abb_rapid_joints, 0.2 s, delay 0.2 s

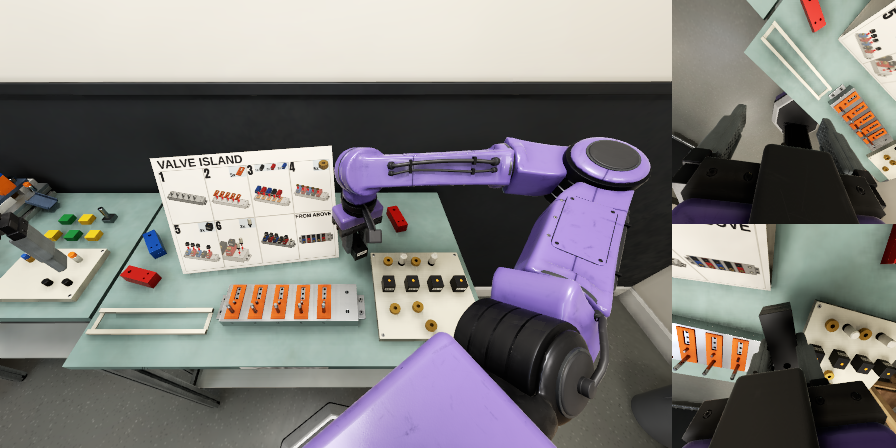R joints 139 74 43 129 -50 -100 89, 392 -288 126, 0 -1 -100, -15 -99 1, 32. L joints 162 4 7 90 19 -86 32, 514 224 295, 0 0 -100, 0 -100 0, 94. Torso joints 716. Base. Head -34 49. Camera 115 -45 609, 55 -37 -75, -56 -83 0
T_ROB_R: MoveAbsJ [138.8,73.8,42.8,129.1,-50.1,-99.8,88.8], vmax, fine, tool0;
T_ROB_R: g_MoveTo 31.9;
T_ROB_L: MoveAbsJ [161.9,3.8,6.7,90.0,19.0,-86.0,32.1], vmax, fine, tool0;
T_ROB_L: g_MoveTo 94.0;
Set_torso [715.8];
Set_base [0.0,0.0,0.0];
Set_head [-34.4,48.6];

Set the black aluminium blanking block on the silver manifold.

T_ROB_R: MoveAbsJ [135.2,51.3,47.8,131.1,-48.3,-83.1,113.5], vmax, fine, tool0;
T_ROB_R: g_MoveTo 23.9;
T_ROB_L: MoveAbsJ [162.0,3.8,6.8,89.7,19.3,-86.6,32.3], vmax, fine, tool0;
Set_torso [713.0];
Set_base [0.0,0.1,0.0];
Set_head [-34.2,48.5];
